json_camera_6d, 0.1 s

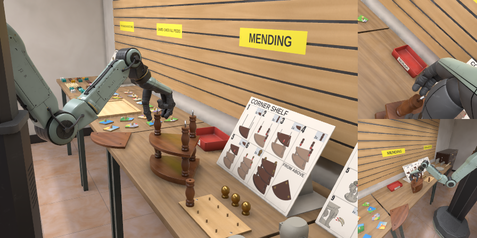R -84 -15 1353, 0 96 28, 81 -17 56, 49, tips 19 22 149, 31 90 150, 8 91 150, -13 48 79. Base. Camera 576, 0 -96 -29
{"arm": {"position": [-0.084, -0.015, 1.353], "rotation": [-0.586, -0.227, 0.778, 0.810, -0.170, 0.561], "gripper": 0.049, "thumb": [0.019, 0.022, 0.149], "index": [0.031, 0.090, 0.150], "middle": [0.008, 0.091, 0.150], "ring": [-0.013, 0.048, 0.079]}, "base": [0.000, 0.000, 0.000]}

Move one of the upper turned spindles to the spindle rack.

{"arm": {"position": [-0.085, 0.003, 1.358], "rotation": [-0.586, -0.227, 0.778, 0.810, -0.171, 0.561], "gripper": 0.049, "thumb": [0.019, 0.022, 0.149], "index": [0.031, 0.090, 0.150], "middle": [0.008, 0.091, 0.150], "ring": [-0.013, 0.048, 0.079]}, "base": [0.000, 0.000, 0.000]}
